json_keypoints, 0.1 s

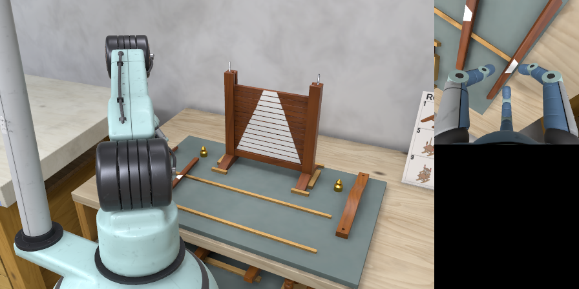R 501 353 72, -1 -26 -97, 1 97 -26, 48, tips 0 -32 146, 27 16 147, -28 16 147. Base. Camera -459 -393 787, 77 40 -50, 45 -89 -3
{"arm": {"points": [501.4, 383.7, 187.7, 500.3, 320.3, 80.3, 501.2, 385.8, 63.0], "thumb": [0.0, -31.8, 146.3], "index": [27.4, 15.9, 146.8], "middle": [-27.8, 16.1, 146.8]}, "base": [0.0, 0.0, 0.000]}

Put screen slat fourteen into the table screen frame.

{"arm": {"points": [501.3, 385.4, 179.1, 500.9, 322.6, 71.4, 501.5, 388.3, 54.4], "index": [27.5, 16.1, 146.7], "middle": [-27.8, 16.3, 146.7]}, "base": [-0.1, 0.0, 0.000]}
